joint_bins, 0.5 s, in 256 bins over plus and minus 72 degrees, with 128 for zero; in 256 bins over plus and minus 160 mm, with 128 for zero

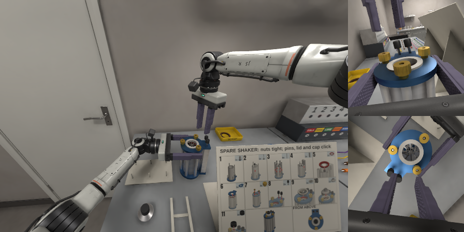R joints 120 15 -121 59 -55 88 97, 573 -146 247, 0 0 -100, 88 48 0, 37. L joints 48 6 -39 54 -60 66 -87, 552 -122 164, -4 -100 0, -100 4 0, 100. Torso joints 401. Base. Camera 161 -4 537, 87 -4 -48, -4 -100 0

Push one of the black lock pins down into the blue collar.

125 136 137 136 119 131 42 76 128 128 128 128 128 128 128 180 128 128 128 128
